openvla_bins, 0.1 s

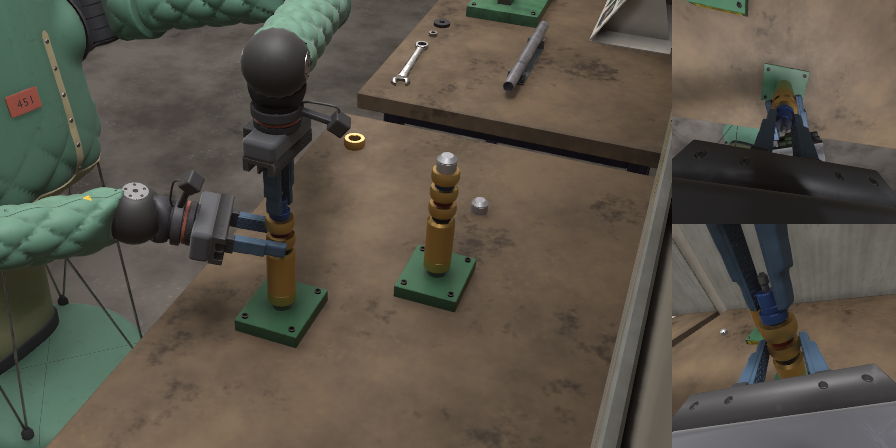R -82 21 1323, 98 17 9, -2 57 -82, 42. L -79 -33 1286, -1 82 57, -43 51 -75, 21. Camera 914, 2 -82 -57

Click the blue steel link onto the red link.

128 128 128 128 128 128 75 128 129 129 128 128 129 0
